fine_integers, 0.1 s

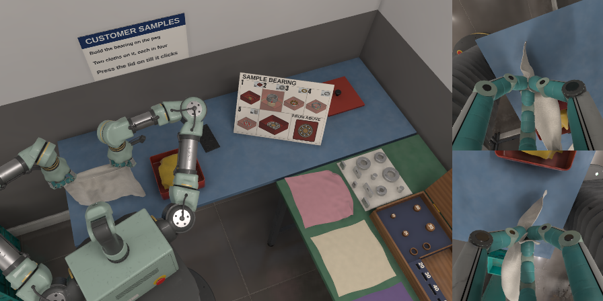R 383 -185 262, 10 -3 -99, -81 59 -10, 2, tips 0 -11 144, 8 3 143, -7 4 142. L 445 34 267, 10 -3 -99, 99 -7 10, 2, tips 0 10 144, 7 -3 143, -8 -4 143. Base. Camera -461 -34 1560, 43 -32 -84, -59 -81 1
38277,-18511,26189,-13933,27293,-1084,193,0,-1092,14404,807,266,14285,-660,353,14163,44452,3395,26703,22311,20841,862,200,0,997,14367,743,-323,14327,-801,-392,14298,0,0,0

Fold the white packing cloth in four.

37017,-18085,25749,-13991,27409,-911,0,0,244,13644,-894,-514,13163,804,-501,13184,43195,3815,26288,22431,20953,723,62,0,-211,13630,-948,576,13176,904,559,13090,7,10,3
